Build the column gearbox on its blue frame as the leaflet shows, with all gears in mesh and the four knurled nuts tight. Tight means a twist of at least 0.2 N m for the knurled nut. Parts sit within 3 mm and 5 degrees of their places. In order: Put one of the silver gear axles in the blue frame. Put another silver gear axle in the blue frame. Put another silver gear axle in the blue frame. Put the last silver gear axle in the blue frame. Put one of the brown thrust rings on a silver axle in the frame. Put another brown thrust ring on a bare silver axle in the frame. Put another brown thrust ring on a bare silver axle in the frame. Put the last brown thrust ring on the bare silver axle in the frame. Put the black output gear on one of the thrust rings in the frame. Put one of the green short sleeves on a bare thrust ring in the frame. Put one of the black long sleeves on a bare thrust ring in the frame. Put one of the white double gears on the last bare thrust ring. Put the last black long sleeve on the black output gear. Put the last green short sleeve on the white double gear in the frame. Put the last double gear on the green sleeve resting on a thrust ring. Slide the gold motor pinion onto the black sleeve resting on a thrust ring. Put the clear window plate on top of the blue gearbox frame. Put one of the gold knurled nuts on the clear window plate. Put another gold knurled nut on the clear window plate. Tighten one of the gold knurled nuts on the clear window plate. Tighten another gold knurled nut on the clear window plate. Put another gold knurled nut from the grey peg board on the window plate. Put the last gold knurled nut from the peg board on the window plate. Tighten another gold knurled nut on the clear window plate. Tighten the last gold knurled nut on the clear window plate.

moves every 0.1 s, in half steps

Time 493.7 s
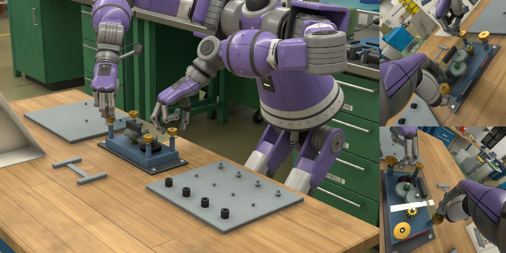C520 R447638656500600498491498400000t515561615i523552623m505549621r490543556e449569752 L490640636500600500597500524037t515479625i524428625m506427625r490460566e577581601

Rt503510494i498490496
R498500500t503510494
hold
R499508506502494500500t500502498i497495497m499498499r500499502
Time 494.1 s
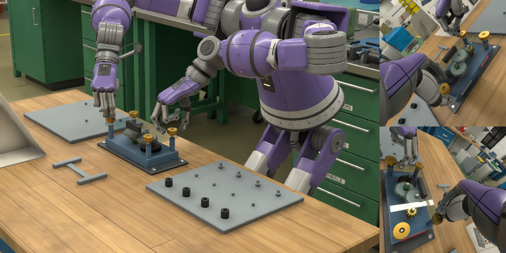C520 R447638656500600498492498400000t518561616i525552623m506547620r490543556e449569752 L490640636500600500597500524037t515479625i524428625m506427625r490460566e577581601

R497516510504486500500t498481506i498507501m500511503r500499505
R497516510504476500500t498468508i500516502m501520505r501497507
R495516511504468502500t499465509i501517503m501519505r500499507
R495516509504452502500t499464510m501521506r500499505
